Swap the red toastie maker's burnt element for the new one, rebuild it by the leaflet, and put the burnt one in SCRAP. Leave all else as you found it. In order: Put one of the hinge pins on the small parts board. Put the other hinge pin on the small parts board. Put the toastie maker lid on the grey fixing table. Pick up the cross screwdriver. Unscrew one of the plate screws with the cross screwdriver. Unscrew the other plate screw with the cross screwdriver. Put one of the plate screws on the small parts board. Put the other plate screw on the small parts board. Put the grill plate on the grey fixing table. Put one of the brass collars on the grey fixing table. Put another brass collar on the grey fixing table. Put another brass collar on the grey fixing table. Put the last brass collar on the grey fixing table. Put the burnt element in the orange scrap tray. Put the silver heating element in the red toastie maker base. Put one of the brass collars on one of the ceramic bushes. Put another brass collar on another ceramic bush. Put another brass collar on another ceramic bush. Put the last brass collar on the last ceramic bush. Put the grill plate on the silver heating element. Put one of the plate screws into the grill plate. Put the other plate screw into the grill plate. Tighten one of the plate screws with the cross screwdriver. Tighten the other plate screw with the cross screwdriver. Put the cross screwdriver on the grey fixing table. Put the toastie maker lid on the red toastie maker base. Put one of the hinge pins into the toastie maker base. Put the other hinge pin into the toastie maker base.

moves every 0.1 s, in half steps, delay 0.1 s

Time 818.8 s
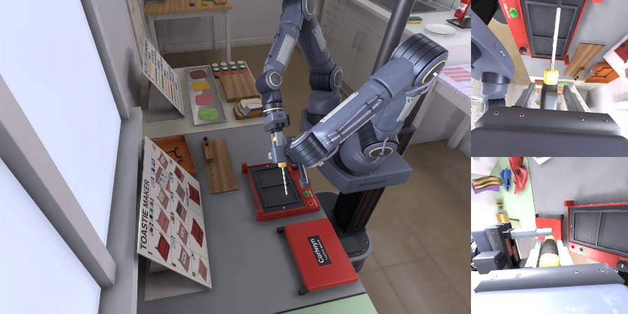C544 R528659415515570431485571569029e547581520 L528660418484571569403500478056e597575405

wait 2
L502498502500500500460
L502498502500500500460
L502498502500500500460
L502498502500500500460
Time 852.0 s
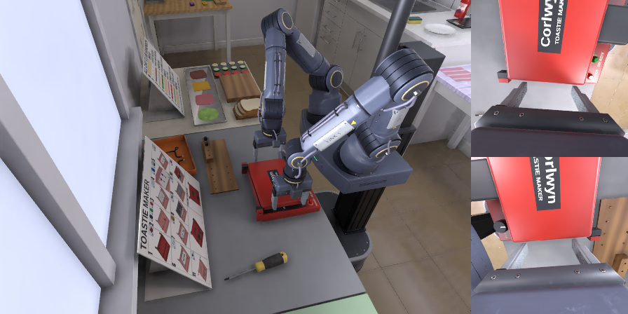C544 R524699455499600504402500478090e528596517 L538699397500600499598500522090e588580398

R502496502498500500460 L502482498500500500460
R502490502 L503468496502500500500
R501486504498500500460 L500456498504498503460
R501482504498500500464 L491454507505492505462
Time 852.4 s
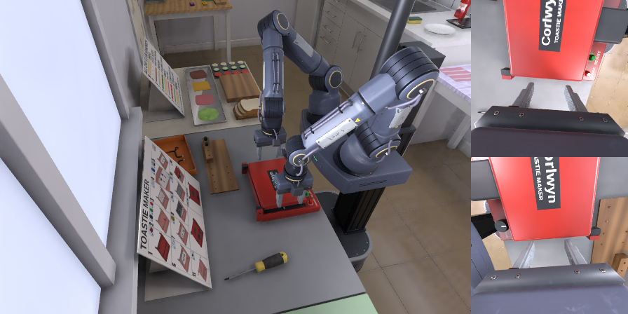C544 R524698456499600503402500478050e527596519 L538693396499600500597501523047e593579398

R501478506 L483462518507484507500
R501474508498502500500 L474472527509478511500
R500470512496502499500 L470480530508474513500
R498468518494504499500 L469486534508472513500
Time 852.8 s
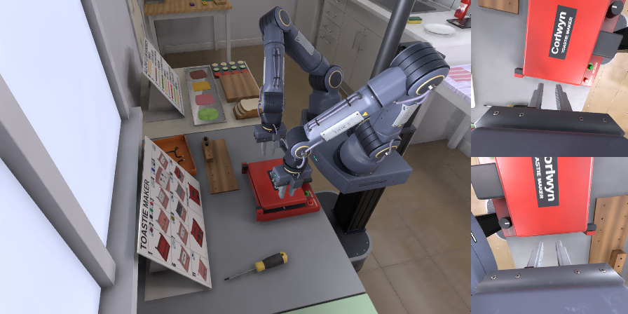C544 R524693457500600501402500479024e529594523 L533687400492600505593506536024e597577400

R494470525494508501500 L467486536510472514500
R491478533494514503500 L465486535510472514500
R491482539491518505500 L463486535510472516500
R487484547491520507500 L465486535510472516500
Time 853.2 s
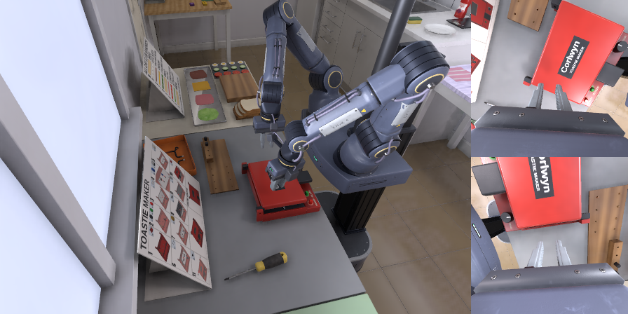C544 R522688463498600496401497487024e533590532 L525684407481598509583511555024e596577401

R484482554491522509500 L465486535510472514500
R484480560489524509500 L465486534508472513500
R483480562489524509500 L465486534508474513500
R483482566487526508500 L467486536510474516500
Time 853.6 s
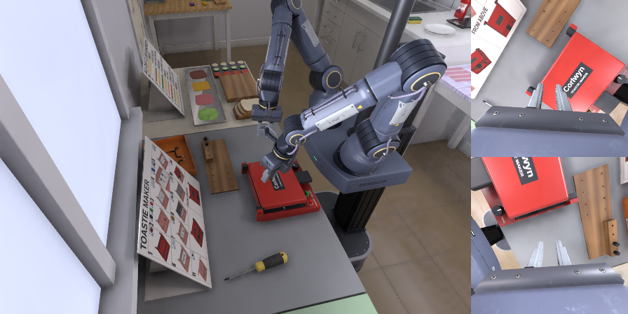C544 R519684474491599489401491504024e542584544 L518682414470595510569514571024e595576402

R483482566487526508500 L467486536510472516500
R482478570487528508500 L465488535510472516500
R482478568489528509500 L465492535508474513500
R482478568489528509500 L462494541509476511500
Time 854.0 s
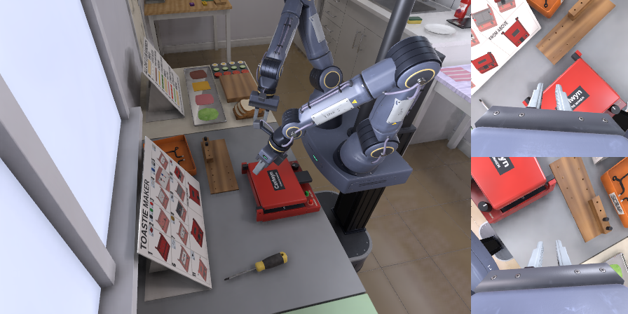C544 R515680488482597483404487525024e556579554 L510680421459590509553515584024e593576405

R481480566489526509500 L459494549509478511500
R480480568489526509500 L456494554509478511500
R480482570486528510500 L454496556507478511500
R478486570486528510500 L452500554507480511500
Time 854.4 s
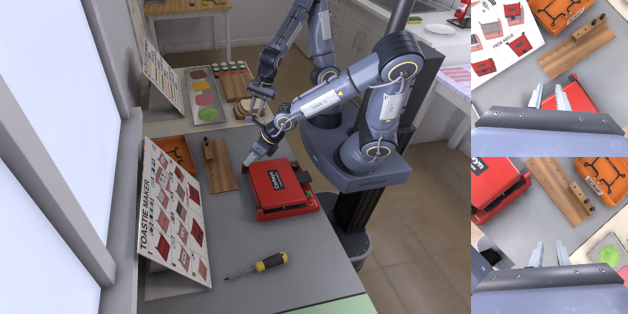C544 R510677502472594479412484544024e571576560 L501679432451587507538514592024e586575413

R477490563487528508500 L453502550507480511500
R474492557487528508500 L453502550509480511500
R474496553486528510500 L452500552508478513500
R473500551486530510500 L457500551508478513500
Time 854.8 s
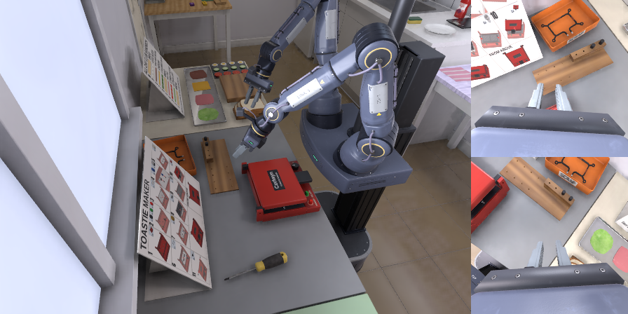C544 R505675514462589476423484562024e580575560 L491680442443582504523511597024e578576428

R471502550484530510500 L457498551507480511500
R471502548484528510500 L455498548507480511500
R471502548486528510500 L455500550507480511500
R473502549487528508500 L456502554507480511500
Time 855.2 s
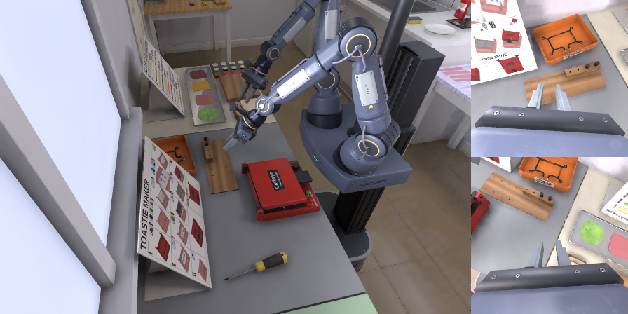C544 R499676524451584476439487578024e581575560 L481680453437578499508508599024e573579447

R473502547487528508500 L458506555507482509500
R476502545487526508500 L460510555505486507500
R476502539489524509500 L464514556505490507500
R479500537489522509500 L466514556503492506500
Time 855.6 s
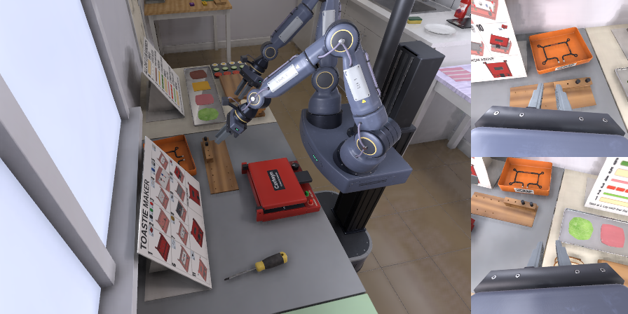C544 R493677533442579478455492589024e579575561 L472682464433575495497504600024e569585463

R481500534491520509500 L468516556503492505500
R483500532491518507500 L468516554503492505500
R484502528491516507500e490510527 L468518556503492505500
R484502526491514505500 L468520556503492505500
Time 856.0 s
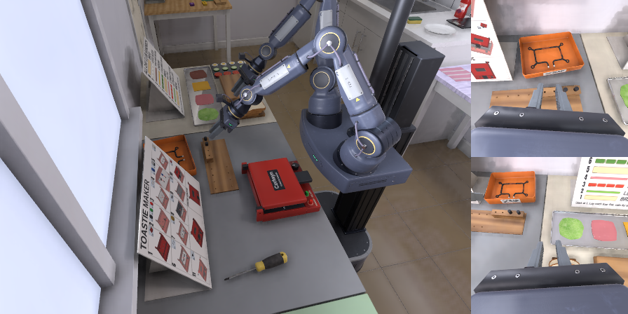C544 R489678540436575481467496594024e577576563 L465686476432573493491501600024e566594474

R487500524493514505500 L470524552503492505500
R489500521493512505500 L474538543
R494498515495510505500 L481548532501496504500
R496498514495508503500 L492550515
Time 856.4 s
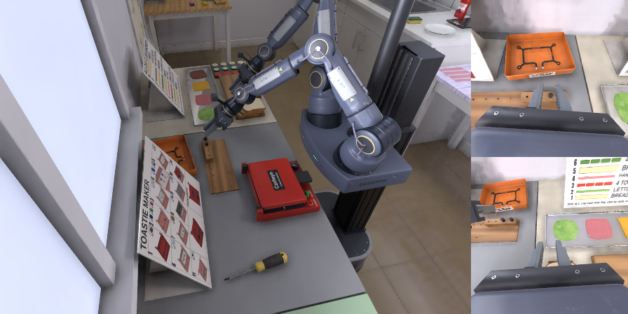C544 R486678544432572484476499597024e577578568 L459693485430571491487500599024e563604484

R497498508498506502500 L499546506
R497498506 L500534498
R500498502500502502500 L500520498
L502508498
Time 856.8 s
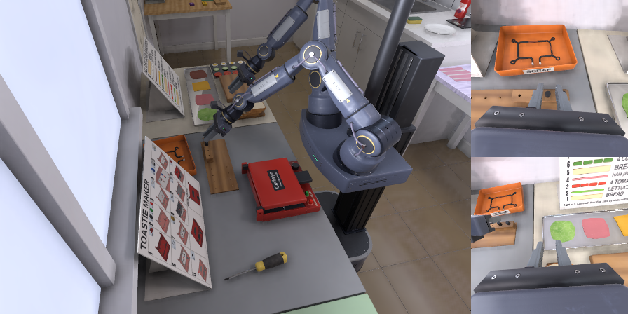C544 R485678546431571485479500598024e576579569 L459701486430571491486500599024e561610487

hold
L502498498
hold
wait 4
R503498496 L503498494
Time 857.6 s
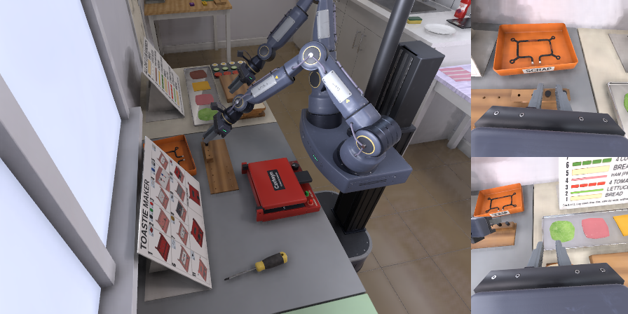C544 R485678546431571485479500598024e576579569 L459702486430571491486500599024e561611488

hold
hold
hold
L502500498
L504502499
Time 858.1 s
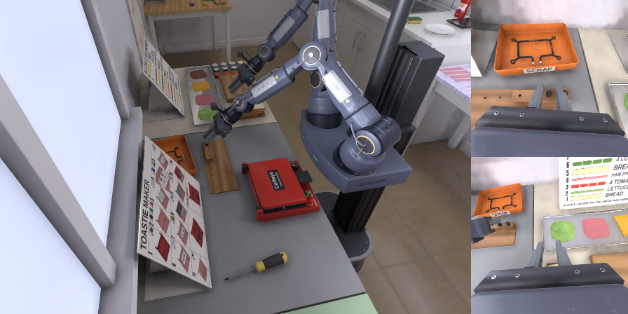C544 R485678546431571485479500598024e576579569 L459702486430571491486500599024e561611487

L504506499
L504510501
L504512501
L506514501
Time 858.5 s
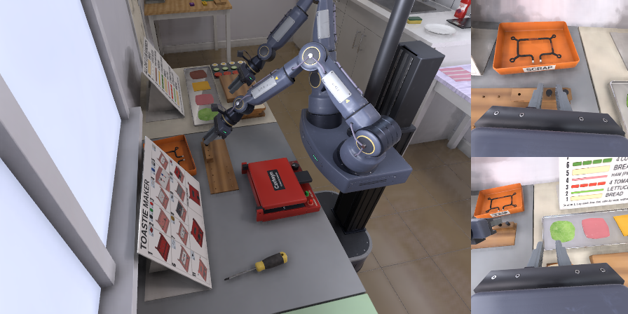C544 R485678546431571485479500598024e576579569 L459704486430571491486500599024e561612488

L506514499500502500500
L504512501
L502508500
L502504500
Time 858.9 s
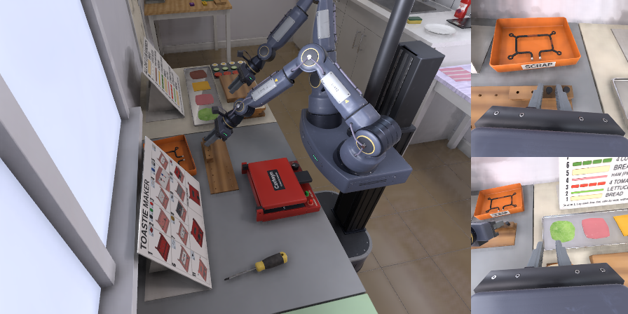C544 R485678546431571485479500598024e576579569 L459706486430571491487500599024e560614489

hold
hold
L502498498500500500476
hold
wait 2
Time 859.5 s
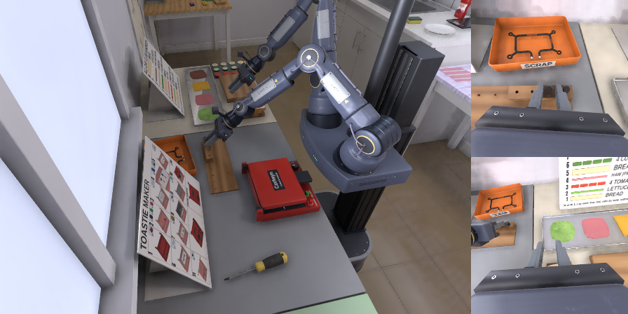C544 R485678546431571485479500598024e576579569 L459707486430571491487500599016e560614489

hold
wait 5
L502490498
L502480498
L502474498
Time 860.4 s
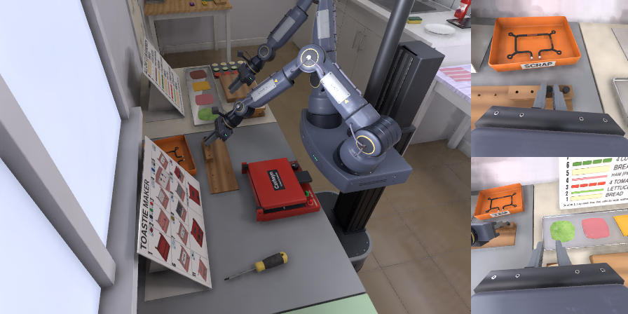C544 R485678546431571485479500598024e576579569 L459706486430571491487500599012e560613489

L502472498
L502474498
L502476500
L504486499
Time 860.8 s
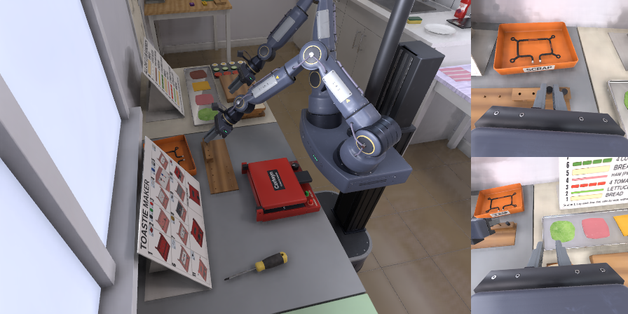C544 R485678546431571485479500598024e576579569 L460701486430571491487500599012e562609487

L502492498
hold
hold
R503498496 L502490500
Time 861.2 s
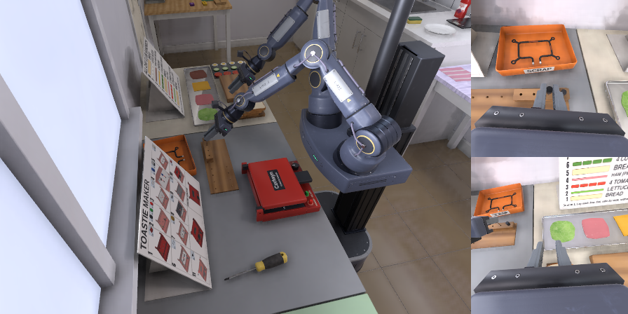C544 R485678546431571485479500598024e576579569 L460700486430571491487500599012e562609487

L502480498
R501498494 L505466495
R499496492 L508456485500498498500
R497496490 L518456470507492495500
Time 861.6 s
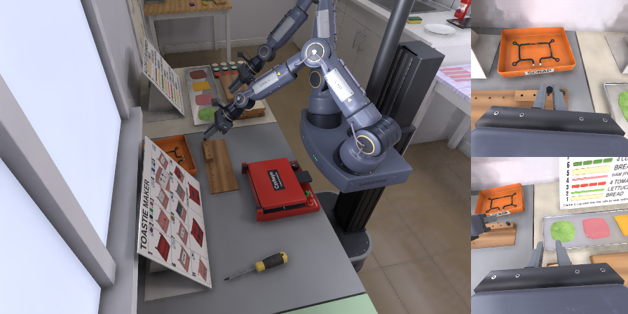C544 R485678545431571485479500598024e576579569 L460695486430571491487500599012e563604484

R495498489 L527464453516486490500
R494498487 L532472442518484486500
R494498483 L533474438518484486500
R493498481 L535476440518486488500
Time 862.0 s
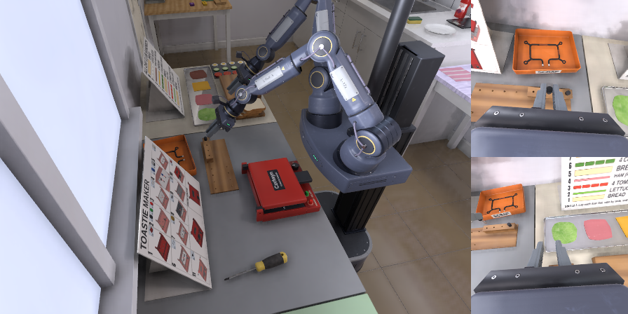C544 R483678543431571485479500598024e573578567 L465688476436576492478491597012e564593471

R491498481 L535476440518484488500
R489498478 L535478438516484486500
R487496476500498500500 L537480438516484486500
R486498472 L537480438518484488500
